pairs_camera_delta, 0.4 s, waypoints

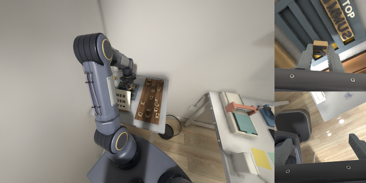R 530 200 159, 0 62 79, 81 46 -36, 110. L -66 -35 794, 0 62 79, 78 -50 39, 27. Base. Head 36 52. Camera 1483, 0 -62 -79

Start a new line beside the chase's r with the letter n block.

R: position x=+0 y=+0 z=+0 | L: position x=-40 y=-16 z=+12 rotation rx=+0.3 ry=-10.8 rz=-13.8 grip=-4 | base forward=+0 left=+0 turn_left=-0.1 | head pan=-0.1 tilt=+0.0
